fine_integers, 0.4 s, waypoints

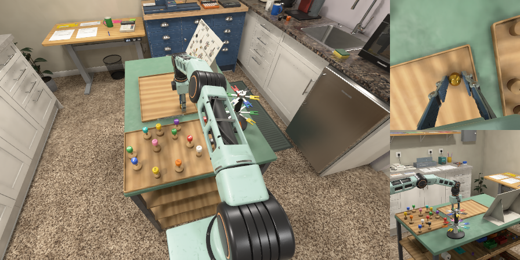R 743 -12 30, 6 0 -100, -100 1 -6, 41. Base. Head -15 50. Camera -6 115 703, 62 -17 -77, -26 -97 0
74259,-1152,2966,-21809,22063,-607,4144,0,0,0,-2614,8720

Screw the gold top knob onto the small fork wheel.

74282,-1148,3196,-21804,22058,-616,1977,0,19,0,-2601,8712
